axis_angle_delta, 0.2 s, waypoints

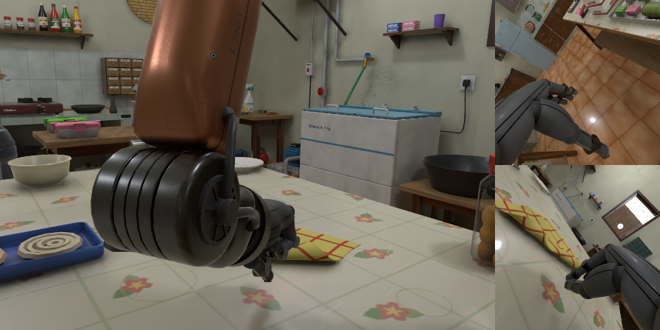R 190 -476 33, -39 -19 -90, -79 -43 43, 0, tips 11 33 104, 16 41 105, 5 37 61, -8 34 54. L 614 -6 243, 0 0 -100, -100 0 0, 81, tips 13 10 103, 18 -89 104, 3 -89 105, -11 -90 102. Camera 437 -160 232, -56 -80 -21, -82 57 1

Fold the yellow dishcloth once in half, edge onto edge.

right position: -0.5 0.0 0.9; rotation: 0.40 -0.82 -0.40 5.0; gripper: 0.7; thumb: 0.1 -1.2 0.0; index: -0.1 1.6 0.2; middle: 0.0 0.0 0.0; ring: 0.0 0.0 0.1
left position: 0.0 0.0 0.0
